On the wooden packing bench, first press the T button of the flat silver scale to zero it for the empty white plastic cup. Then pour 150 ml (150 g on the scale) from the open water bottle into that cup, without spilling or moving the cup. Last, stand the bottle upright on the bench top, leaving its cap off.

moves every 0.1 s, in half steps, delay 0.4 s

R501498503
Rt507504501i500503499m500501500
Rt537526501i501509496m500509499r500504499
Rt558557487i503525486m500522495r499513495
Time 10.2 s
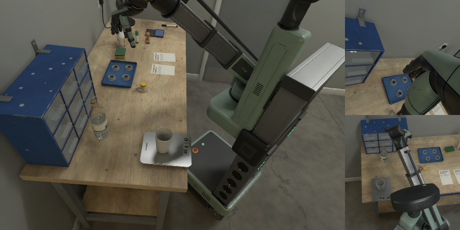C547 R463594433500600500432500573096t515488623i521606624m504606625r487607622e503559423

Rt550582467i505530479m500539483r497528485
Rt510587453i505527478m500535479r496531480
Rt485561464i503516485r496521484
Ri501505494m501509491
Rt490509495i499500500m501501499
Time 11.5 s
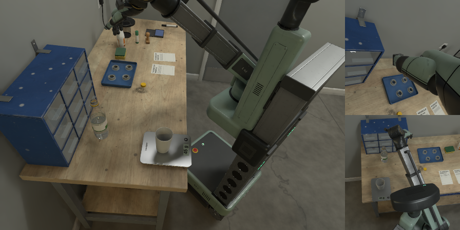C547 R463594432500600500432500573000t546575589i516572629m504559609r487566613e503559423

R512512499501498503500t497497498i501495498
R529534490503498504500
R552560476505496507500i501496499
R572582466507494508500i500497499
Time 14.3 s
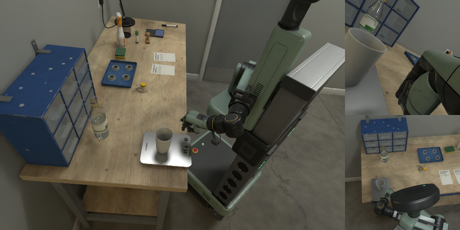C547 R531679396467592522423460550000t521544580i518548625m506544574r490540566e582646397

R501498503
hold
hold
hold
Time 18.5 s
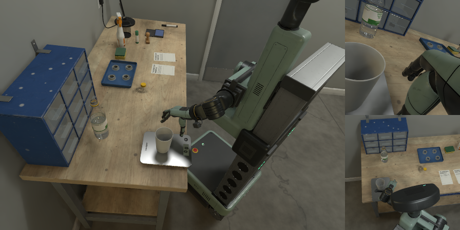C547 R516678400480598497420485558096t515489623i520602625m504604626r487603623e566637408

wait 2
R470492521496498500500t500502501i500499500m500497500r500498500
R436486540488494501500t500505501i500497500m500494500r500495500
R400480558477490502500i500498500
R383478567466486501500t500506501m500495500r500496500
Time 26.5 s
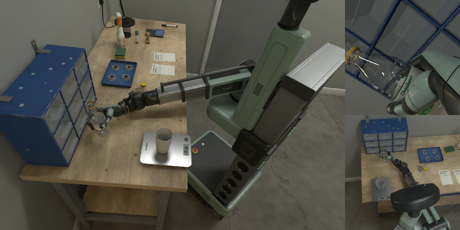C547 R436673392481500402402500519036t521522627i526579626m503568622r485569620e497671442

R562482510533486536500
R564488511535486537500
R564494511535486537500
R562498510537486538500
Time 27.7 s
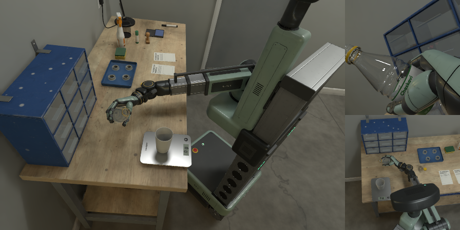C547 R462668395489541410416448486036t522522627i526579626m503568622r485568620e513661451

R555498507530486530500
R546496507527488527500
R539494506521490521500
R527494504514494516500
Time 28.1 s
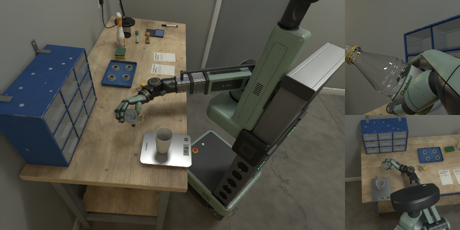C547 R470669396486554417427438472036t522522627i526579626m503568622r485568620e520658452

hold
hold
hold
hold
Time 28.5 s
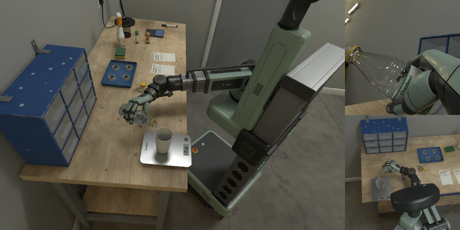C547 R477669397483563424438433459036t522522627i526579626m503568622r485568620e525655453

R503496504504496506500
R503496504506490514500
R505496503510486520500
R505494503511484523500
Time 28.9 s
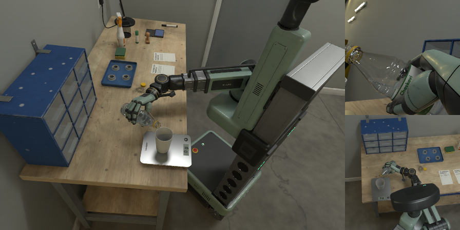C547 R478669397482564425440432457036t522522627i526579626m503568622r485568620e526655453

R503486504513488524500
R500476504515492523500
R500472504515496523500
R500472504515500520500
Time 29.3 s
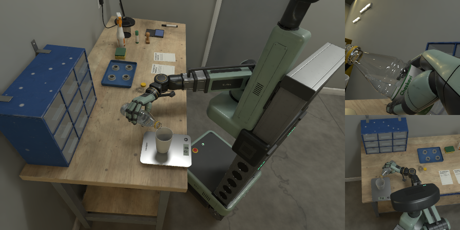C547 R479669397481565426449429451036t522522627i526579626m503568622r485568620e524655454

R500478504510500516500
R500482504508500511500
hold
R501490503503500504500
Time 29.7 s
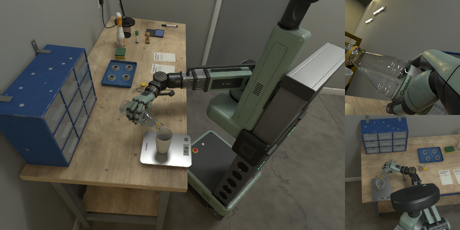C547 R479667397476568430458428445036t522522627i526579626m503568622r486568620e524651454

hold
hold
hold
hold
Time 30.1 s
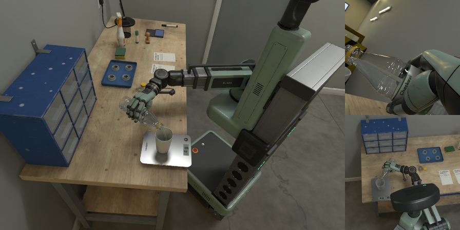C547 R478664397472569433462428441036t522522627i526579626m503568622r486567620e524649453

hold
hold
hold
hold
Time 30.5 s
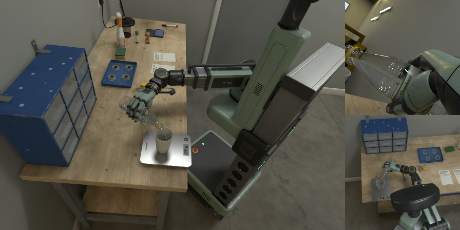C547 R478664397472569433463428441036t522522627i526579626m503568622r486567620e524649453

hold
hold
hold
hold
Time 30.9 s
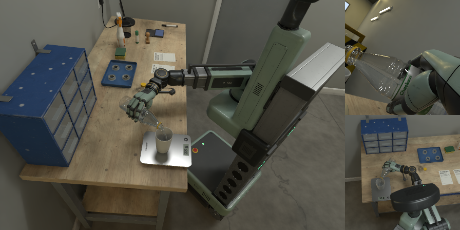C547 R478664397472569433463428441036t522522627i526579626m503568622r486567620e524649453

hold
R501494503503500504500
R501490503504500506500
hold
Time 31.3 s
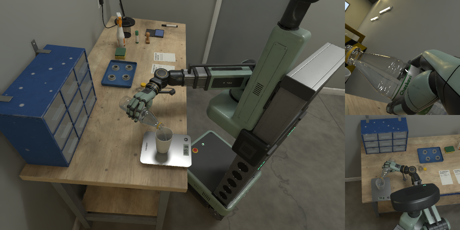C547 R478664397472569433463428441036t522522627i526579626m503568622r486567620e524649453

R501490503503500504500
hold
R501494503501500503500
R501494503501500503500
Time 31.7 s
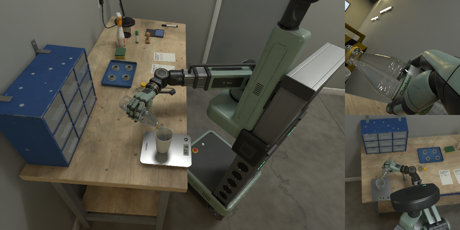C547 R478664397470569434464428440036t522522627i526579626m503568622r486567620e525649453

hold
hold
R501496503502500501500
hold
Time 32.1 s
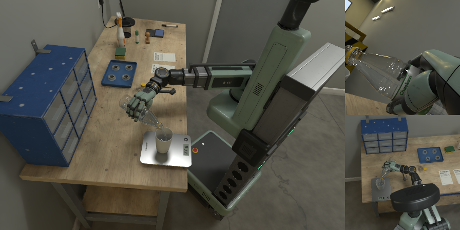C547 R478663397469569435465428440036t522522627i526579626m503567622r486567620e525648453

hold
hold
hold
hold
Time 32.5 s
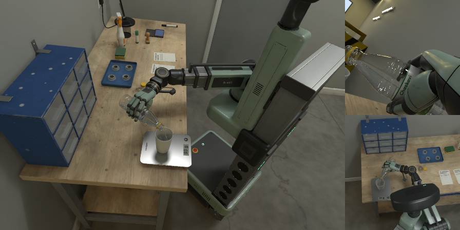C547 R478663397469570435466428439036t522522627i526579626m503567622r486567620e525648453

hold
hold
hold
hold
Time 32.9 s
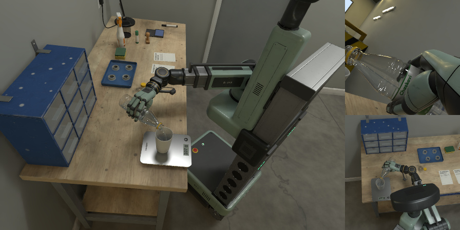C547 R478663397469570436466428439036t522522627i526579626m503567622r486567620e525648453

hold
hold
hold
hold
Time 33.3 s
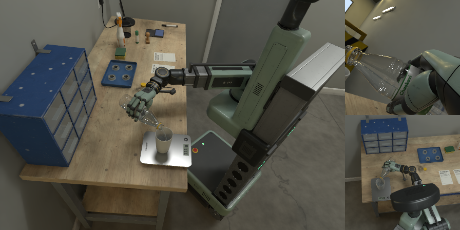C547 R478663397469570436466428439036t522522627i526579626m503567622r486567620e525648453

hold
hold
hold
hold
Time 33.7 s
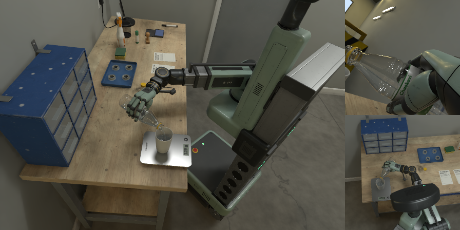C547 R478663397469570436466429439036t522522627i526579626m503567622r486567620e525648453

hold
hold
hold
hold
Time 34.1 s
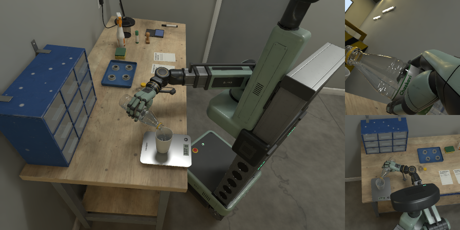C547 R478663397469570436466429439036t522522627i526579626m503567622r486567620e525648453

hold
hold
hold
hold
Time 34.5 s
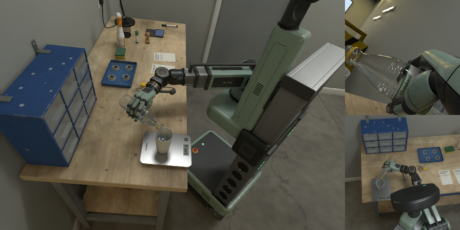C547 R478663397469570436466429439036t522522627i526579626m503567622r486567620e525648453

hold
hold
hold
R501512503490500488500
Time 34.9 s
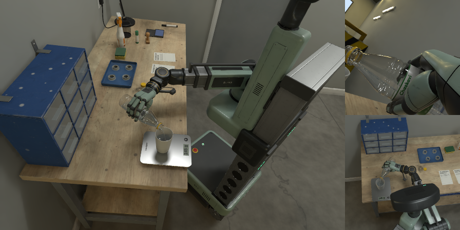C547 R478663397469570436466429439036t522522627i526579626m503567622r486567620e525648453

R501526503483500476500
R501536503476500466500
R504536502475500465500
R504526502482500473500
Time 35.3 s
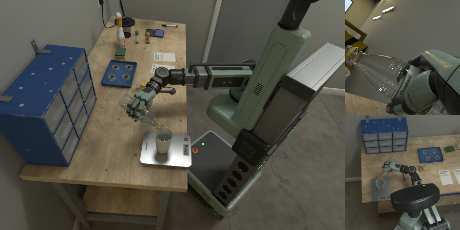C547 R478663397469570435465428439036t522522627i526579626m503567622r486567620e525648453

hold
hold
hold
hold
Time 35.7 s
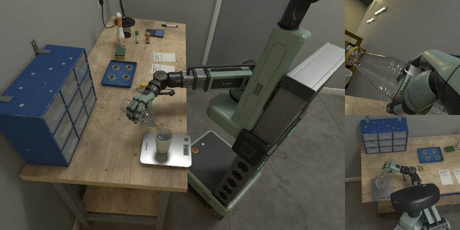C547 R479668397480566428454428447036t522522627i526579626m503567622r486567620e523655454

hold
hold
hold
hold
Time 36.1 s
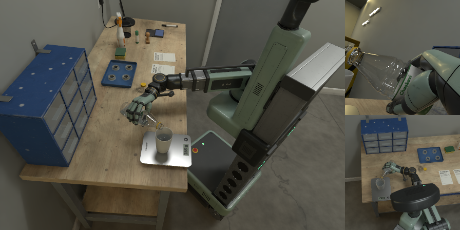C547 R479669396483565426451429449036t522522627i526579626m503567622r486567620e523655454

hold
hold
hold
hold
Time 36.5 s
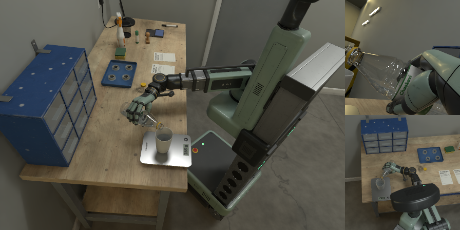C547 R479669396483565426451429449036t522522627i526579626m503567622r486567620e523655454

hold
hold
hold
hold
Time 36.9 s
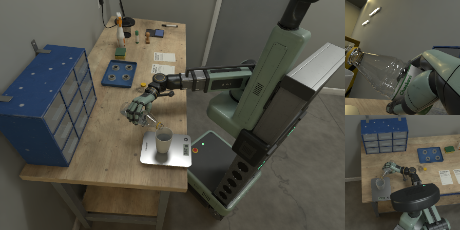C547 R479669396483565426451429449036t522522627i526579626m503567622r486567620e523655454

hold
hold
hold
hold
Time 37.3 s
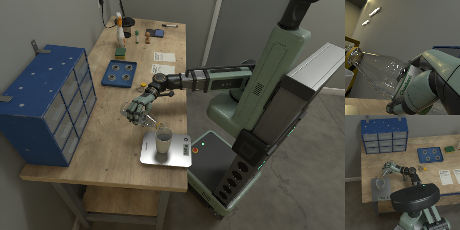C547 R479669396483565426451429449036t522522627i526579626m503567622r486567620e523655454

hold
R494500504492500489500
R488502505484500479500
R484504506476500468500
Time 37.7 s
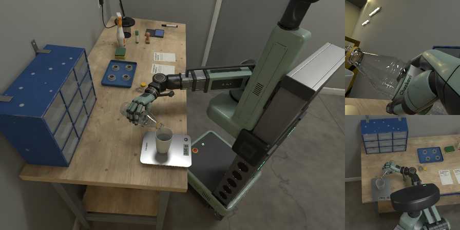C547 R479669396483565426451429449036t522522627i526579626m503567622r486567620e523655454

R481502506472500462500
R479498506469500458500
R479496506470500456500
R479496506470500456500
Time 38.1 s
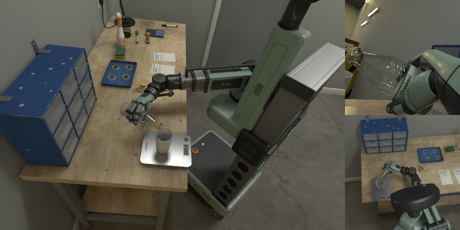C547 R478670397487562423447430453036t522522627i526579626m503567622r486567620e521657455

R479494506470500456500
R479494506469500458500
R481494506469500458500
R481494506469500458500
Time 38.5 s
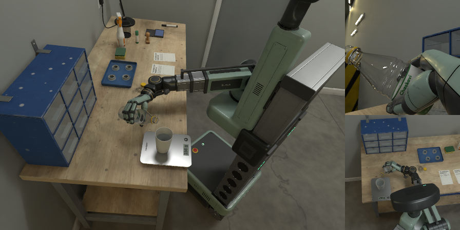C547 R476670397499551414432437463036t522522627i526579626m503567622r486567620e516661455

R481494506469500458500
R482494505469500458500
R482496505470500456500
R482498505470500456500
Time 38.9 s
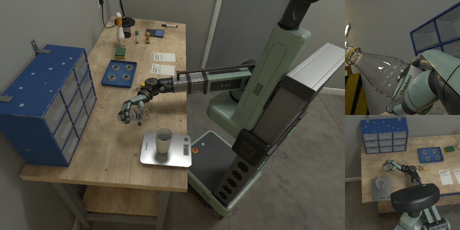C547 R473668397510533406417450473036t522522627i526579626m503567622r486567620e513664456

R482498505470500456500
R483502503469500458500
R485506504471500459500
R486512502474500463500
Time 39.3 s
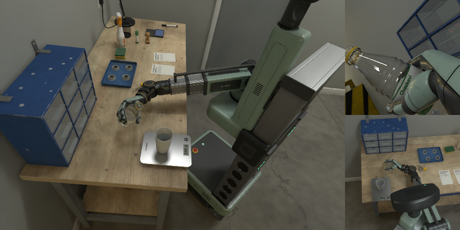C547 R470667397515517403409465479036t522522627i526579626m503567622r486567620e511668456

R488516503477500469500
R492520503483500476500
R494522504486500482500
R496520503
